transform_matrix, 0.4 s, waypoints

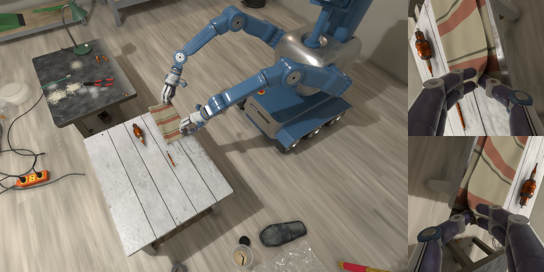R 787 -229 367, 60 32 -74, 65 35 67, 3, tips 0 -13 145, 12 8 146, -12 7 146. L 801 -8 367, 60 -30 -74, -67 33 -67, 1, tips 0 11 145, 12 -7 146, -12 -7 146. Camera 1062 589 1266, -30 -48 -83, -85 52 1
right matrix: -0.472 0.650 0.595 0.787 0.882 0.350 0.317 -0.229 -0.002 0.674 -0.738 0.367; gripper: 0.003; thumb: 0.000 -0.013 0.145; index: 0.012 0.008 0.146; middle: -0.012 0.007 0.146
left matrix: -0.441 -0.669 0.599 0.801 -0.898 0.326 -0.296 -0.008 0.003 -0.668 -0.744 0.367; gripper: 0.001; thumb: 0.000 0.011 0.145; index: 0.012 -0.007 0.146; middle: -0.012 -0.007 0.146

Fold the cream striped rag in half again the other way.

right matrix: -0.466 0.654 0.596 0.785 0.885 0.349 0.308 -0.230 -0.006 0.671 -0.742 0.372; gripper: 0.024; thumb: 0.000 -0.022 0.145; index: 0.012 0.021 0.147; middle: -0.012 0.020 0.147
left matrix: -0.442 -0.658 0.609 0.799 -0.897 0.328 -0.297 -0.007 -0.005 -0.678 -0.735 0.371; gripper: 0.023; thumb: 0.000 0.021 0.145; index: 0.012 -0.020 0.146; middle: -0.012 -0.021 0.146
